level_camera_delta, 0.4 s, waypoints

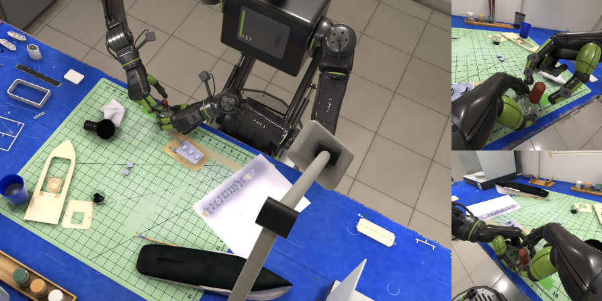R -86 1269 901, 64 77 -7, -8 -2 -100, 36, tips 15 22 125, 23 72 126, 6 73 125, -10 40 66, -21 39 60. L -75 1326 894, -60 65 48, 62 0 78, 35, tips 15 -21 125, 24 -71 125, 7 -73 125, -10 -43 56, -22 -42 51. Camera 2110, 7 86 50, 100 -8 0

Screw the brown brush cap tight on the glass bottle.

R503494498497456535501t500500500r500500500l500500499 L500500500500500500485t502476494i499512497m499513496r500500500l500500500
